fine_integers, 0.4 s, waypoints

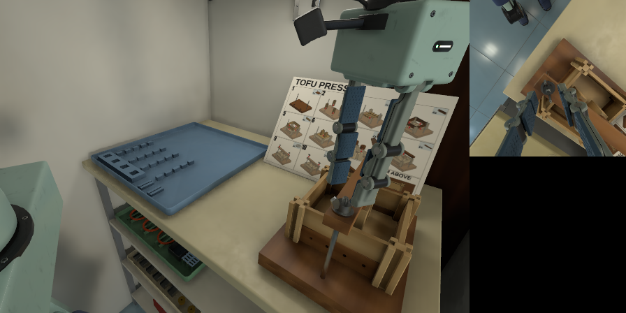R 441 -96 226, 1 0 -100, 26 97 1, 36. Base. Camera 189 -236 382, 45 77 -46, 87 -50 2
44079,-9608,22575,4052,31087,83,3649,0,0,0

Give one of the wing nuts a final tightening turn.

44123,-9630,20108,4208,31183,-5,3650,-1,15,0
